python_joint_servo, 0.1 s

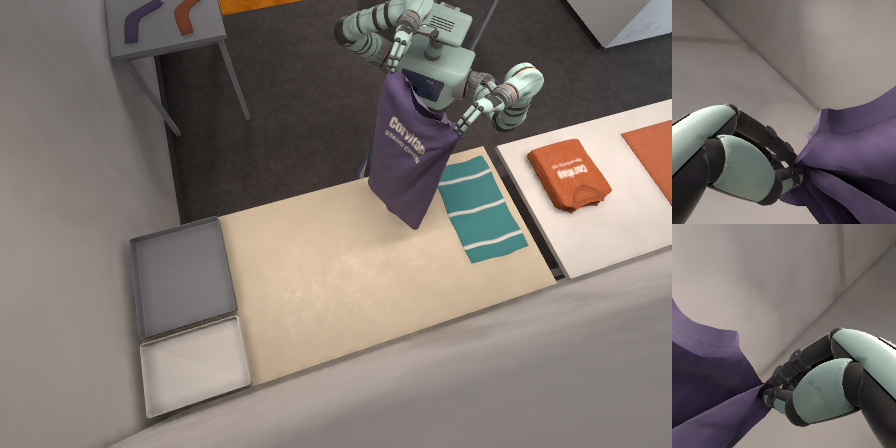R joints 135 48 -53 83 91 -119 96, 486 -67 733, 71 -4 -70, 70 -3 71, 0, tips 16 38 103, 19 49 106, 5 41 103. L joints 115 48 -22 58 90 -85 30, 602 169 731, 63 -33 -70, -62 32 -71, 0, tips 14 -36 103, 18 -49 106, 2 -47 105. Torso joints 251. Base. Camera 1220 68 1430, -32 -12 -94, -41 91 3
right.servo_j([2.358, 0.831, -0.928, 1.443, 1.584, -2.075, 1.675])
right.gripper.move(0.000)
right.move_thumb(0.016, 0.038, 0.103)
right.move_index(0.019, 0.049, 0.106)
right.move_middle(0.005, 0.041, 0.103)
left.servo_j([2.001, 0.833, -0.378, 1.008, 1.565, -1.487, 0.532])
left.gripper.move(0.000)
left.move_thumb(0.014, -0.036, 0.103)
left.move_index(0.018, -0.049, 0.106)
left.move_middle(0.002, -0.047, 0.105)
torso.move(0.251)
base.move(0.000, 0.000, 0.000)

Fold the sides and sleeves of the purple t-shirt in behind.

right.servo_j([2.355, 0.832, -0.927, 1.442, 1.582, -2.072, 1.672])
right.move_thumb(0.018, 0.065, 0.085)
right.move_index(0.015, 0.023, 0.093)
right.move_middle(0.004, 0.035, 0.099)
left.servo_j([2.002, 0.830, -0.379, 1.003, 1.563, -1.485, 0.529])
left.move_thumb(0.017, -0.065, 0.085)
left.move_index(0.016, -0.024, 0.093)
left.move_middle(0.004, -0.037, 0.100)
base.move(-0.015, 0.019, -0.006)
